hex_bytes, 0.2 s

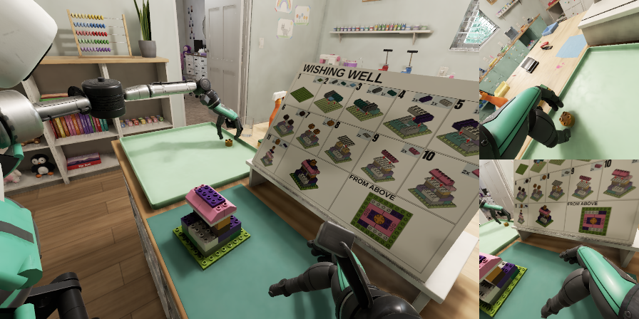R 109 329 233, -49 72 50, 72 0 70, 96, tips 15 -12 123, 21 106 124, 4 106 125, -13 107 122, -28 104 102. L -33 348 837, 0 100 0, -100 0 -7, 45, tips 15 -17 125, 24 -76 126, 7 -77 126, -10 -40 66, -21 -39 59. Camera 393, 2 48 88, 100 -4 0

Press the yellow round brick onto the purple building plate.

80080080080080080000080080080080080080080080080080080080080080080080C80385B800800800887800800800800800800800800800800800800800800800
